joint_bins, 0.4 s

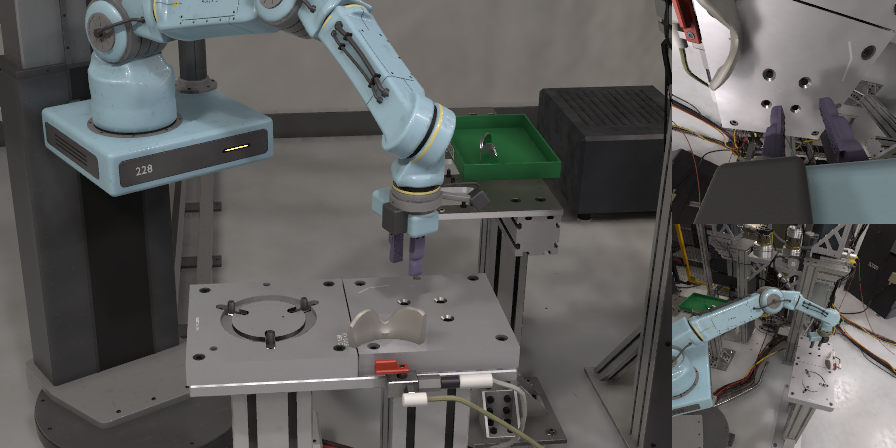R joints -16 70 -28 51 7 77 67, 749 74 834, 0 0 -100, -100 9 0, 36. Torso joints 518. Base. Camera 1778 -792 1508, -74 53 -42, 58 81 0

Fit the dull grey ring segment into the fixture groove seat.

133 129 128 123 126 133 124 127 128 128 128 128
